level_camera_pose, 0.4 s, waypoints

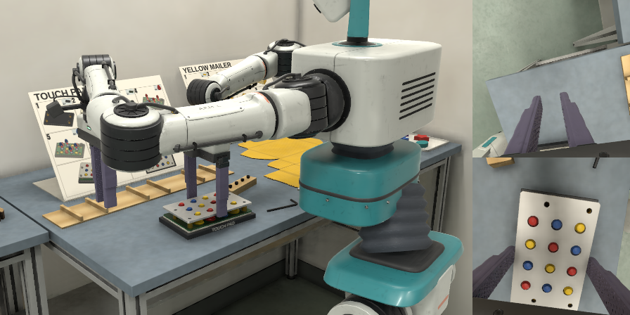R -70 487 1179, 0 100 0, 61 0 -79, 112. L -265 414 1026, 0 100 0, -61 0 79, 29. Base. Camera 1354, 0 30 95, 100 0 0
R482622545500600500561500421112 L434604507500600500439500579029 B500500500

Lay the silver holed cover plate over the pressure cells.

R482622545500600499561499421104
